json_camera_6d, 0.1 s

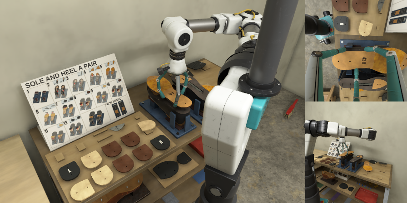R 87 -15 1085, -3 76 65, -16 -64 75, 80, tips 0 -45 199, 37 16 199, -46 28 200. Base. Camera 823, 0 -78 -62
{"arm": {"position": [0.087, -0.015, 1.085], "rotation": [-0.987, 0.079, -0.136, -0.155, -0.644, 0.750], "gripper": 0.080, "thumb": [0.000, -0.045, 0.199], "index": [0.037, 0.016, 0.199], "middle": [-0.046, 0.028, 0.200]}, "base": [0.000, 0.000, 0.000]}

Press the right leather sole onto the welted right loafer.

{"arm": {"position": [0.087, -0.014, 1.086], "rotation": [-0.988, 0.079, -0.136, -0.155, -0.645, 0.748], "gripper": 0.065, "thumb": [0.000, -0.041, 0.199], "index": [0.031, 0.018, 0.199], "middle": [-0.031, 0.018, 0.198]}, "base": [0.000, 0.000, 0.000]}
